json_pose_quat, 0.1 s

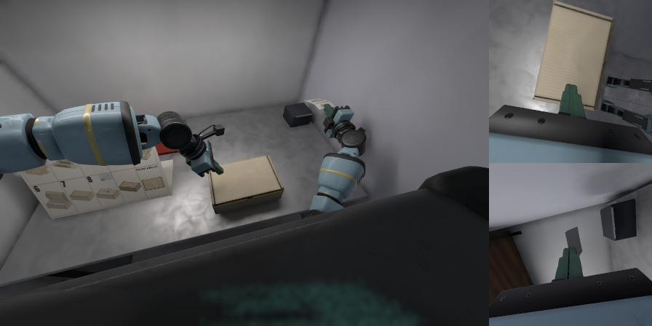R 617 -486 216, 99 -14 0, 0 0 -100, 0. L 456 -13 156, 0 -41 -91, -100 0 0, 0. Base. Head -14 52. Camera 129 -18 600, 60 -15 -79, -24 -97 0
{"right": {"position": [0.617, -0.486, 0.216], "rotation": [0.464, -0.465, 0.533, -0.533], "gripper": 0.000}, "left": {"position": [0.456, -0.013, 0.156], "rotation": [0.148, 0.693, -0.690, 0.146], "gripper": 0.000}, "base": [0.000, 0.000, 0.000], "head": [-0.243, 0.907]}

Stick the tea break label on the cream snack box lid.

{"right": {"position": [0.618, -0.484, 0.216]}, "left": {"rotation": [0.148, 0.693, -0.691, 0.145]}, "head": [-0.242, 0.907]}
